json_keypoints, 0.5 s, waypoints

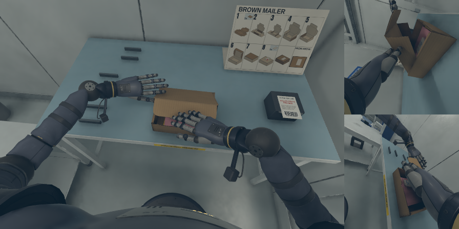R 353 -46 937, 12 21 -97, 46 85 24, 30, tips 55 104 74, 26 144 96, 4 153 102, -18 145 97, -40 122 85. L 567 172 910, 63 -34 -69, 7 92 -39, 30, tips 56 -104 74, 27 -142 97, 4 -154 102, -17 -145 98, -40 -123 85. Base. Head 7 58. Camera 118 9 1475, 52 6 -85, 12 -99 0
{"right": {"points": [338.8, -70.9, 1053.2, 341.4, -66.7, 930.8, 364.5, -24.5, 942.8], "thumb": [55.4, 103.8, 74.0], "index": [26.5, 143.7, 96.5], "middle": [4.2, 153.2, 102.1], "ring": [-17.6, 145.5, 97.1], "little": [-39.8, 122.4, 85.2]}, "left": {"points": [490.9, 213.6, 993.0, 568.8, 195.2, 900.2, 565.3, 149.7, 919.5], "thumb": [56.4, -103.6, 74.2], "index": [27.0, -142.5, 97.4], "middle": [4.4, -153.8, 101.6], "ring": [-17.5, -144.7, 97.8], "little": [-39.6, -123.1, 85.3]}, "base": [0.0, 0.0, 0.000], "head": [0.119, 1.018]}

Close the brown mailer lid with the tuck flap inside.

{"right": {"points": [341.0, -73.0, 1043.2, 343.7, -68.5, 920.7, 366.6, -26.2, 932.8], "thumb": [55.1, 104.2, 74.0], "index": [26.4, 143.7, 96.5], "middle": [4.0, 153.9, 101.6], "ring": [-17.6, 144.5, 97.2], "little": [-39.9, 122.8, 85.5]}, "left": {"points": [490.7, 212.5, 992.1, 568.7, 193.9, 899.6, 565.2, 149.0, 918.5], "thumb": [55.7, -103.6, 74.2], "index": [26.9, -143.0, 97.0], "middle": [4.4, -153.6, 101.7], "ring": [-18.1, -145.3, 97.3], "little": [-39.8, -124.0, 84.0]}}
